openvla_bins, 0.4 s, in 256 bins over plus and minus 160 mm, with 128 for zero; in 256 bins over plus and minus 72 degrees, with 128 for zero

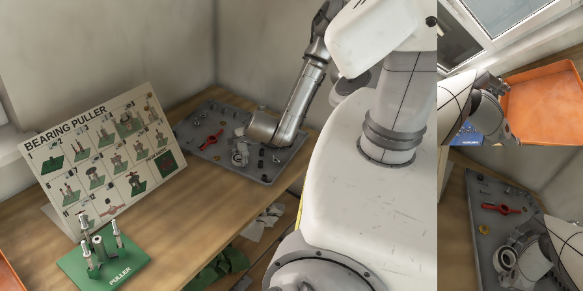R 70 41 1273, -1 78 63, -27 -61 75, 45, tips 14 20 134, 26 81 136, 6 81 135, -11 43 69. L -447 242 513, 0 78 63, 95 20 -25, 104, tips 9 10 133, 25 -112 135, 6 -113 135, -11 -113 131. Base. Camera 854, 0 -78 -63

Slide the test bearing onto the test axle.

127 120 121 128 128 128 72 128 128 128 128 126 128 128 127 128 128 128 125 128 128 128 128 128 128 255 128 128 128 128 128 128 128 128 128 128 128 128 128 128 128
